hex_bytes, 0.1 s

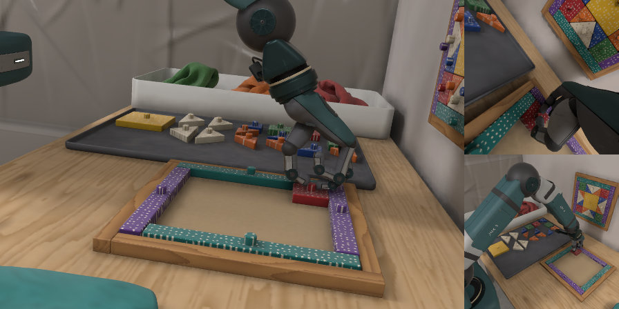R 133 222 614, -11 99 -10, 99 11 -2, 2, tips 17 34 106, 18 57 108, 7 43 69. Base. Camera 1033, 3 28 96, 100 -9 0

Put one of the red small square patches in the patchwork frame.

800800800800800800E678007DC8047F98297FB800800800800800800
